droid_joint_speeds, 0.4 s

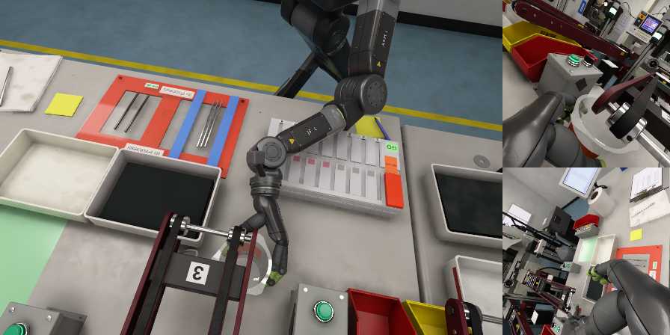R joints 110 19 -61 119 -120 87 -10, 390 98 490, 33 92 -19, 83 -38 -40, 96, tips 15 -12 123, 21 106 124, 4 106 125, -13 107 122, -28 104 102. L joints 40 36 -22 61 -24 -56 149, 651 585 61, 88 25 -41, 27 -96 -1, 76, tips 15 -3 125, 21 -94 125, 4 -93 125, -12 -90 122, -28 -90 109. Torso joints 311. Camera 757 706 641, -35 -43 -83, -82 56 5

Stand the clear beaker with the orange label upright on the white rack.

[0.00, 0.00, 0.00, 0.00, 0.00, 0.00, 0.00, 0.00, 0.000, 0.000, 0.000, 0.000, 0.000, 0.000, 0.000, 0.000, 0.000, 0.000, 0.000, 0.000, 0.000, 0.000, 0.000, -0.06, 0.02, 0.02, 0.10, 0.03, -0.06, -0.02, 0.37, 0.000, 0.000, 0.000, 0.000, 0.000, 0.000, 0.000, 0.000, 0.000, 0.000, 0.000, 0.000, 0.000, 0.000, 0.000, 0.000]
